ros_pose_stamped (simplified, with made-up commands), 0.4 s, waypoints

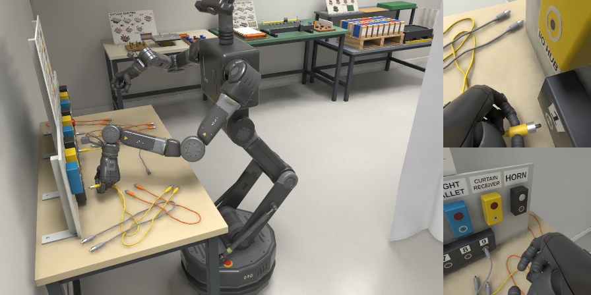R 429 -304 235, 43 36 -83, 64 -77 0, 12, tips 17 28 106, 17 66 108, 6 44 74, -10 40 66, -21 39 60. L 608 172 41, 44 -33 -83, 7 -92 40, 3, tips 16 -34 106, 19 -58 108, 6 -46 63, -10 -43 56, -22 -42 51. Base. Camera 607 1485 880, -32 -82 -48, -93 37 -2
right_pose: {position: {x: 0.4294, y: -0.3045, z: 0.2355}, orientation: {x: -0.899, y: -0.324, z: -0.276, w: 0.102}}
right_gripper: {position: 0.0122}
right_thumb: {thumb_x: 0.0173, thumb_y: 0.0278, thumb_z: 0.1062}
right_index: {index_x: 0.0173, index_y: 0.0660, index_z: 0.1080}
right_middle: {middle_x: 0.0065, middle_y: 0.0439, middle_z: 0.0736}
right_ring: {ring_x: -0.0100, ring_y: 0.0401, ring_z: 0.0660}
right_little: {little_x: -0.0211, little_y: 0.0390, little_z: 0.0596}
left_pose: {position: {x: 0.6083, y: 0.1717, z: 0.0410}, orientation: {x: 0.955, y: 0.079, z: 0.217, w: 0.189}}
left_gripper: {position: 0.0025}
left_thumb: {thumb_x: 0.0162, thumb_y: -0.0340, thumb_z: 0.1062}
left_index: {index_x: 0.0191, index_y: -0.0575, index_z: 0.1081}
left_middle: {middle_x: 0.0064, middle_y: -0.0456, middle_z: 0.0627}
left_ring: {ring_x: -0.0100, ring_y: -0.0434, ring_z: 0.0558}
left_little: {little_x: -0.0219, little_y: -0.0418, little_z: 0.0506}
base: {forward: 0.0000, left: 0.0000, turn_left: 0.000}

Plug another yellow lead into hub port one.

right_gripper: {position: 0.0125}
right_thumb: {thumb_x: 0.0168, thumb_y: 0.0282, thumb_z: 0.1061}
right_index: {index_x: 0.0172, index_y: 0.0658, index_z: 0.1079}
right_middle: {middle_x: 0.0065, middle_y: 0.0441, middle_z: 0.0733}
right_ring: {ring_x: -0.0100, ring_y: 0.0401, ring_z: 0.0655}
right_little: {little_x: -0.0209, little_y: 0.0389, little_z: 0.0597}
left_pose: {position: {x: 0.6138, y: 0.1714, z: 0.0435}, orientation: {x: 0.950, y: 0.096, z: 0.230, w: 0.187}}
left_gripper: {position: 0.0000}
left_thumb: {thumb_x: 0.0189, thumb_y: -0.0424, thumb_z: 0.1018}
left_index: {index_x: 0.0202, index_y: -0.0491, index_z: 0.1037}
left_middle: {middle_x: 0.0064, middle_y: -0.0455, middle_z: 0.0628}
left_ring: {ring_x: -0.0103, ring_y: -0.0438, ring_z: 0.0551}
left_little: {little_x: -0.0215, little_y: -0.0418, little_z: 0.0505}
